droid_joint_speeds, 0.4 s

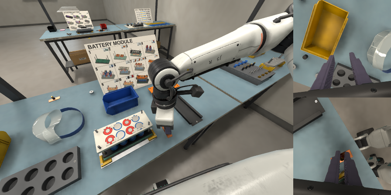R joints 115 35 -112 127 -72 83 24, 305 -162 48, -10 -18 -98, -88 47 0, 11. L joints 133 80 -115 105 -78 105 -110, 380 439 147, 0 0 -100, 70 -71 0, 38. Torso joints 306. Base. Camera 148 -23 427, 68 -20 -71, -28 -96 0

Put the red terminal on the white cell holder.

[0.33, -0.24, 0.40, -0.34, 0.57, 0.36, -0.10, 1.00, 0.00, 0.00, 0.00, 0.00, 0.00, 0.00, 0.00, 0.70, -0.001, 0.000, 0.000, 0.000]
